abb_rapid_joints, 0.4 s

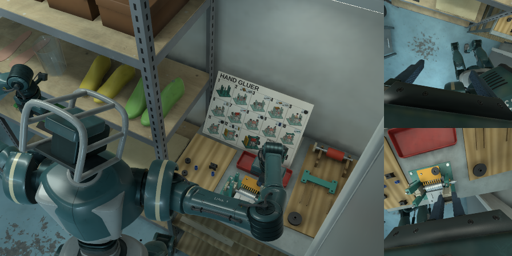R joints 52 119 -68 116 -79 71 -161, 234 -536 183, 0 0 -100, -35 -94 0, 19. L joints 130 60 -75 128 -40 112 -118, 229 221 432, 0 0 -100, -34 -94 0, 110. Torso joints 382. Base. Camera -501 -402 1421, 61 10 -79, 14 -99 -2
T_ROB_R: MoveAbsJ [51.7,118.9,-68.4,115.9,-79.3,71.0,-161.1], vmax, fine, tool0;
T_ROB_R: g_MoveTo 19.3;
T_ROB_L: MoveAbsJ [130.2,60.1,-74.9,128.2,-39.6,112.5,-118.2], vmax, fine, tool0;
T_ROB_L: g_MoveTo 110.0;
Set_torso [381.7];
Set_base [0.0,0.0,0.0];

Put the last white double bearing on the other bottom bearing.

T_ROB_R: MoveAbsJ [51.6,119.3,-69.3,116.1,-79.4,70.1,-160.9], vmax, fine, tool0;
T_ROB_R: g_MoveTo 14.4;
Set_base [0.0,0.1,0.0];
